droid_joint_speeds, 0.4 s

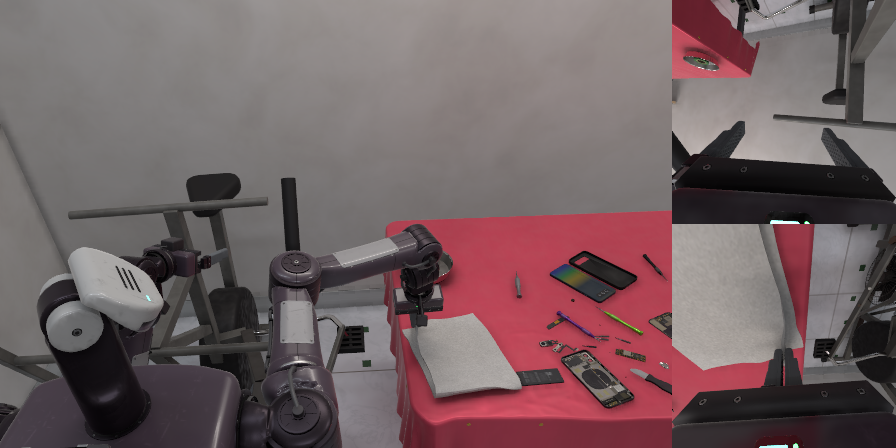R joints 97 -10 101 76 76 -5 -158, 579 -442 44, 26 1 -96, -4 100 0, 3. L joints 27 -9 -20 125 6 -85 -4, 575 40 303, 87 -32 -37, 34 94 0, 110. Torso joints 525. Camera -370 -326 940, 85 5 -53, 1 -100 -9

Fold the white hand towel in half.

[-0.04, -0.06, -0.01, 0.09, 0.03, -0.07, -0.20, 1.00, 0.00, 0.00, 0.00, 0.00, 0.00, 0.00, 0.00, 0.00, 0.000]
